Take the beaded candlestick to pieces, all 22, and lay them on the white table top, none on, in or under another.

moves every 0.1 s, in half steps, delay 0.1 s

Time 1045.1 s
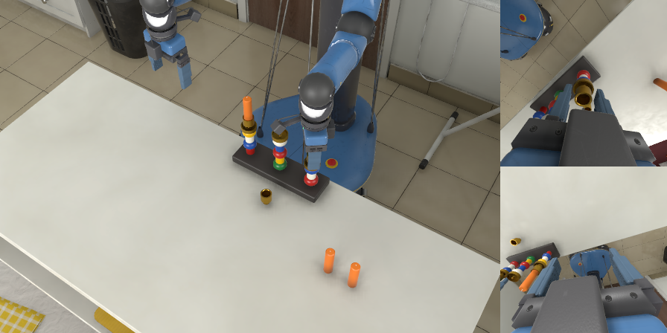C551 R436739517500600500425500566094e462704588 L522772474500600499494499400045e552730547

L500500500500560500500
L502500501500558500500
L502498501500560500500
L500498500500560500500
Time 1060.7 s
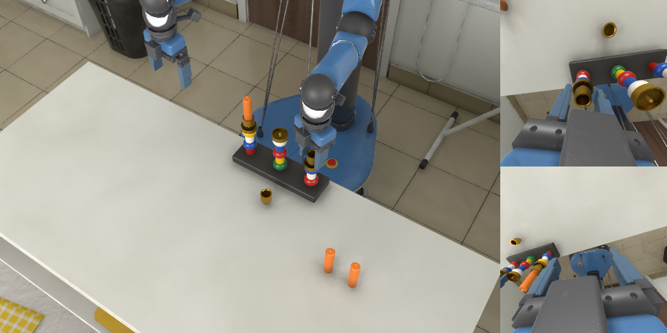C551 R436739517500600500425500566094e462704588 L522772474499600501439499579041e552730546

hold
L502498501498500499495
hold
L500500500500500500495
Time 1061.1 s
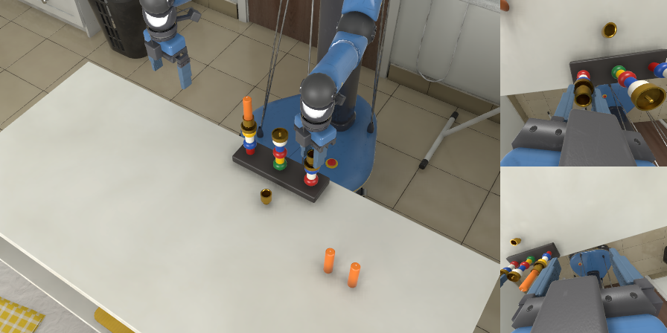C551 R436739517500600500425500566094e462704588 L522771474499600500439500579035e552730547

hold
L500500500500500500495
hold
L500498500500500500495
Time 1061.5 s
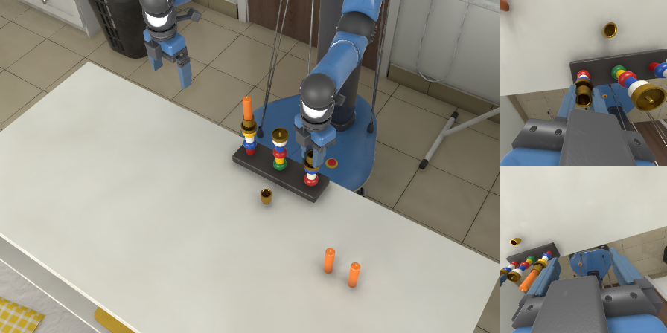C551 R436739517500600500425500566094e462704588 L522772474499600500439499579029e552730547

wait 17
L500498500500482500500
L500498500500450500500
L500498500500428500500
L500498500500424500500
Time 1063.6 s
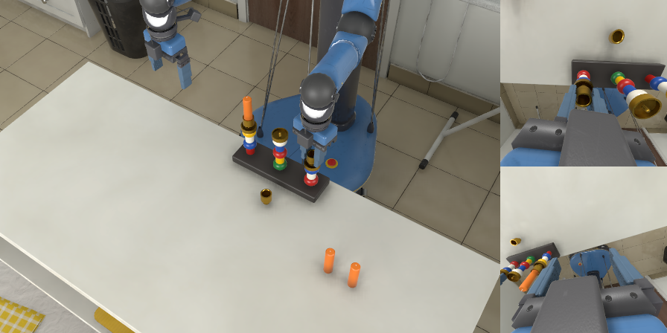C551 R436739517500600500425500566094e462704588 L522772474499600500417499555029e552730547

L500498500500424500500
L500498500500422500500
L500498500500422500500
L500498500500422500500
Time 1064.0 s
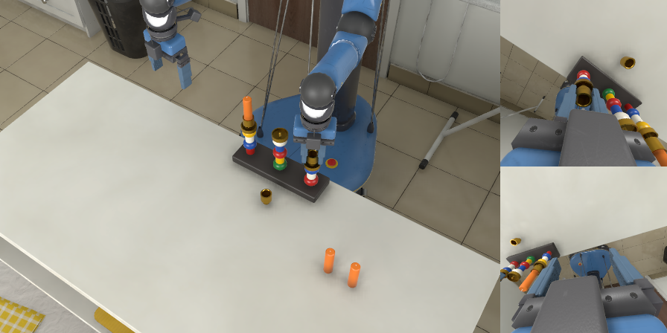C551 R436739517500600500425500566094e462704588 L522772474500600499400499499029e552730547

L499498502500424500500
L499498502500424500500
L500498500500422500500
L502498501500422500500
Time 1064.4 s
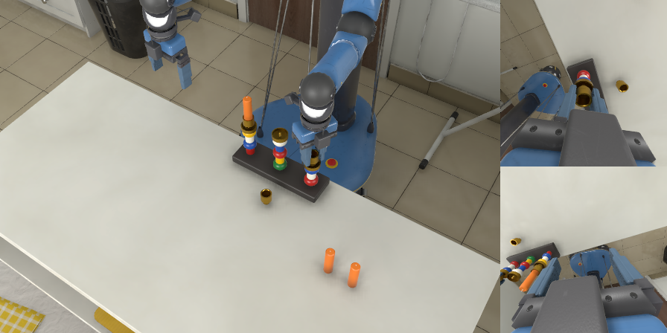C551 R436739516500600500425500566094e462704588 L522772474500600499418500443029e552731547

L500498500500424500500
L500498500500424500500
L499498502500422500500
L499498502500422500500
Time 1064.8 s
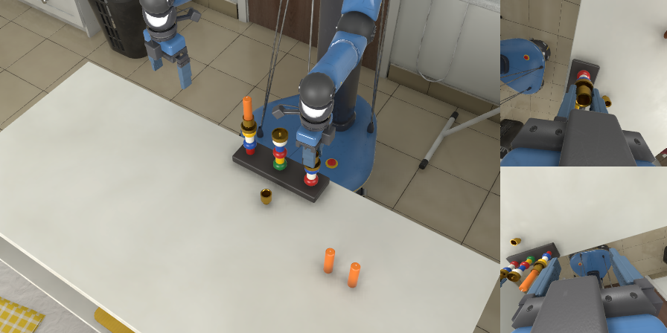C551 R436739517500600500425500566094e462704588 L522772474500600499465500406029e552730547

L499498502500424500500
L500498500500424500500
L500498500500422500500
L500498500500422500500
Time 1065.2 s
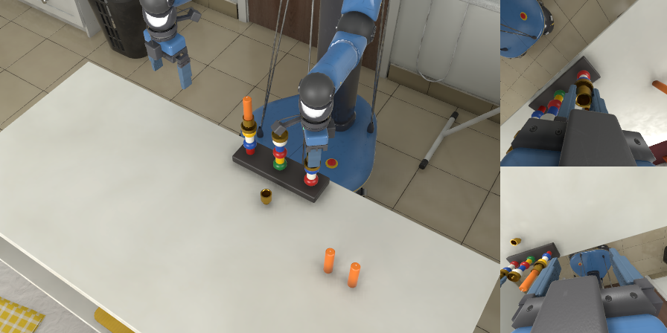C551 R436739517500600500425500566094e462704588 L522772474501600500523500403029e552730547

L500498500500424500500
L500498500500440500500
L500498500500472500500
hold
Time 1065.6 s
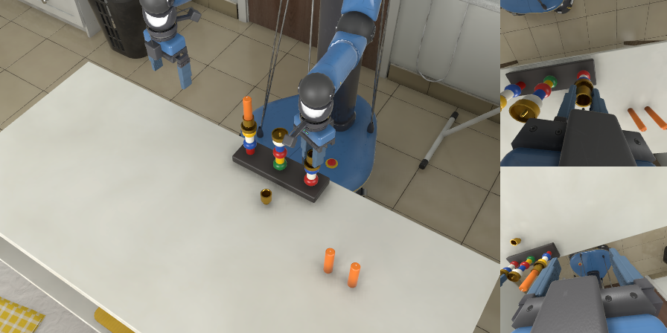C551 R436739517500600500425500566094e462704588 L522772474501600500561500421029e552730546

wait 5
L500496500
hold
L500500500
hold
hold
hold
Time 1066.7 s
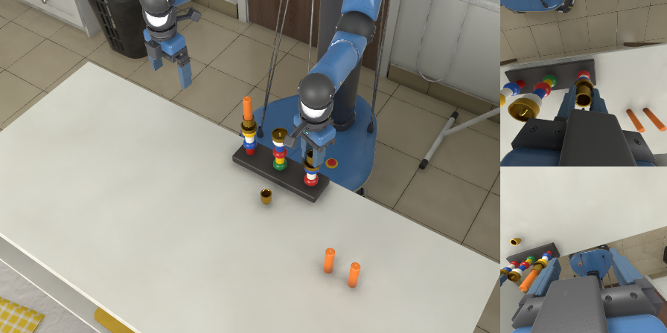C551 R436739517500600500425500566094e462704588 L522772474501600500561500421029e552730546

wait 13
L500500500500500500516
hold
hold
hold
hold
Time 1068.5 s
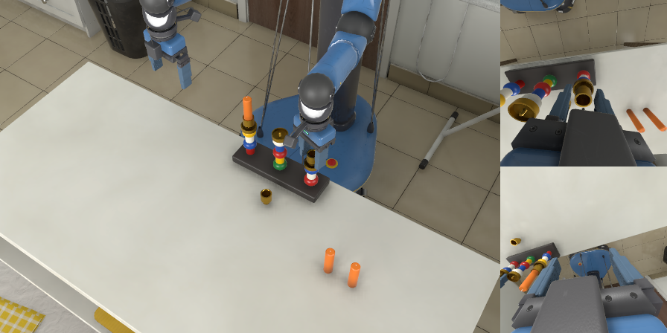C551 R436739517500600500425500566094e462704588 L522772474501600500561500421045e552730546

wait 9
L500498500500514500500
L500498500500538500500
L500500500500554500500
L502500501500560500500
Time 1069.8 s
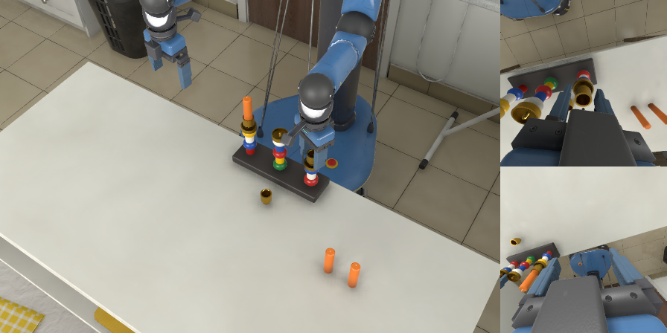C551 R436739517500600500425500566094e462704588 L522771474501600500545500410045e552730546

L502500501500560500500
L500498500500560500500
L499500502500560500500
L499500502500560500500
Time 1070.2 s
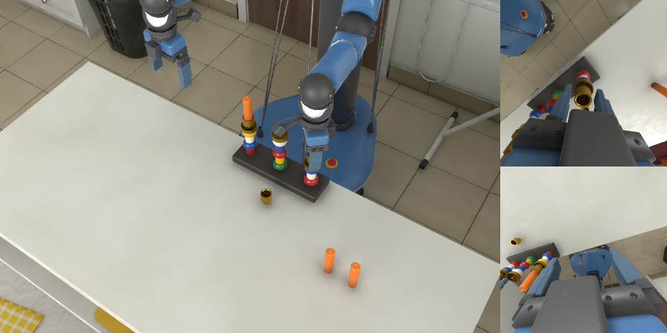C551 R436739517500600500425500566094e462704588 L522771474501600500499500400045e552730547

L502500501500560500500
L502498501500560500500
L500498500500558500500
L499500502500558500500
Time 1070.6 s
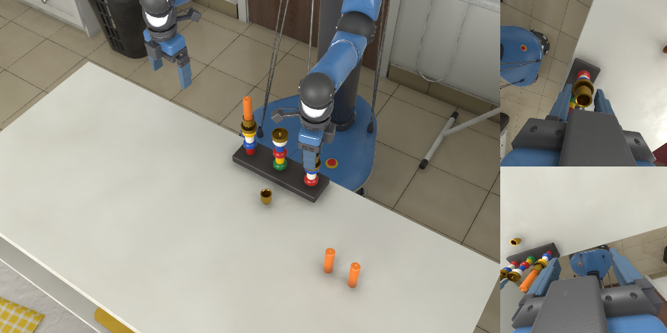C551 R436739517500600500425500566094e462704588 L522771474501600499454499411045e552731547

L499500502500560500500
L500500500500560500500
L500500500500560500500
L500500500500560500500
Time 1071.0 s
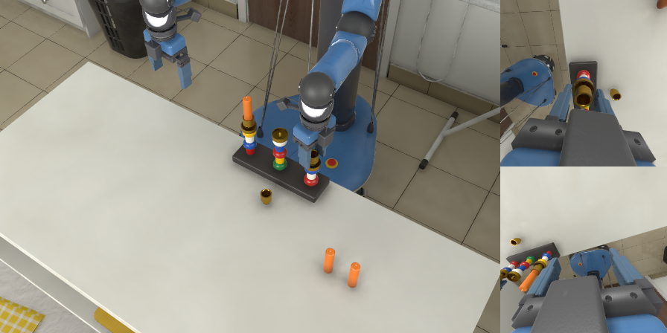C551 R436739517500600500425500566094e462704588 L522772474500600499419499441045e552731547

L500498500500560500500
L500498500500558500500
L500500500500560500500
L500500500500560500500
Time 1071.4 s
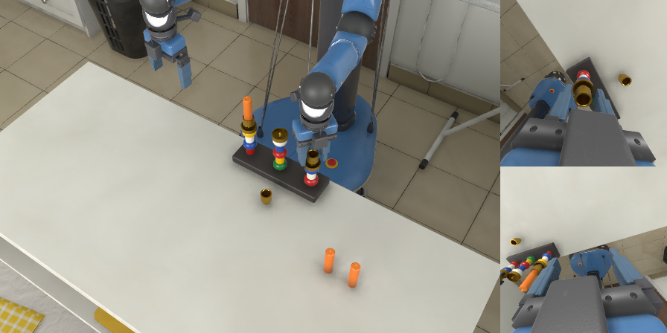C551 R436739517500600500425500566094e462704588 L522772474500600499401499483045e552731547

L500498500500560500500
L500498500500558500500
L500500500500558500500
L502500501500560500500
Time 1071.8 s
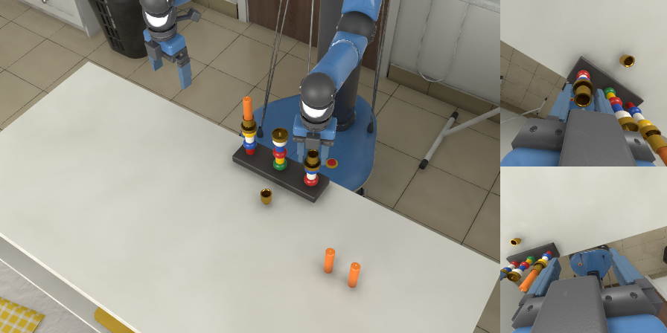C551 R436739517500600500425500566094e462704588 L522771474499600499404499529045e552730547

L502500501500560500500
L499500502501560498500
L499498502501560498500
L500498500500546500500
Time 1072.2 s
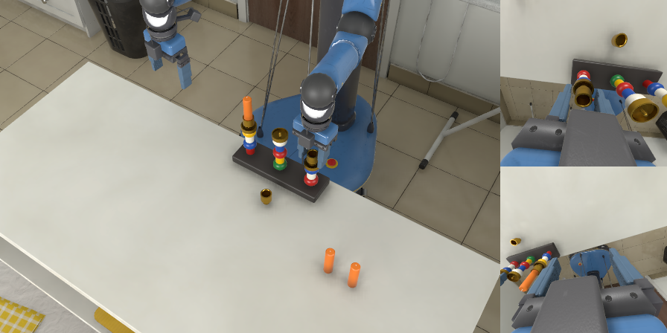C551 R436739517500600500425500566094e462704588 L522772474499600500428500569045e552730546

hold
L500500500500504500500
hold
hold
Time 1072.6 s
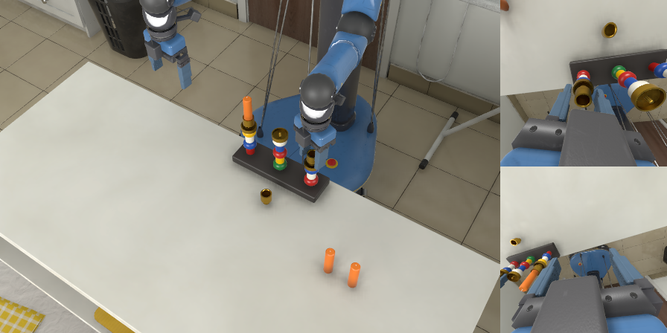C551 R436739517500600500425500566094e462704588 L522772474499600500439499579045e552730546

L502498501
hold
hold
L500500500
hold
hold
L500498500500500500495
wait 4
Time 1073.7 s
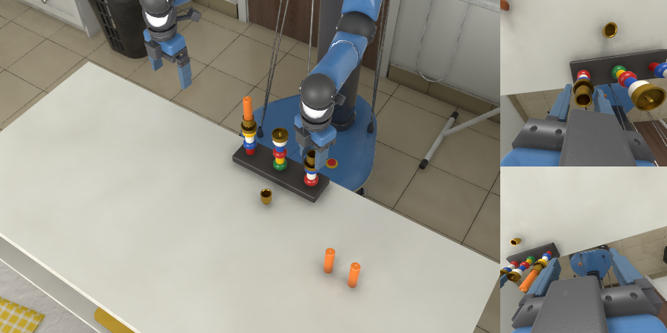C551 R436739517500600500425500566094e462704588 L522771474499600500439499579040e552730546

L500500500500500500495
hold
L500500500500500500495
hold
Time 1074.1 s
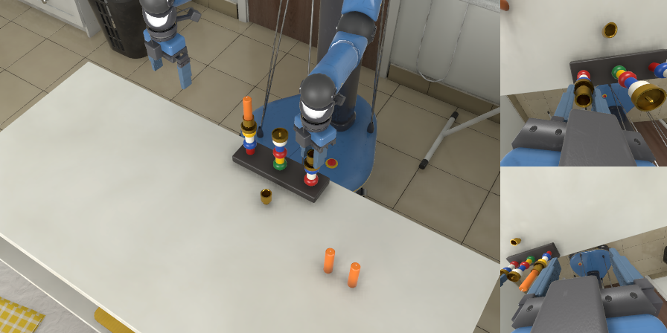C551 R436739517500600500425500566094e462704588 L522772474499600500439499579030e552730546

L502498501499500502495
hold
L502498501500500500495
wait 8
L500498500
hold
hold
hold
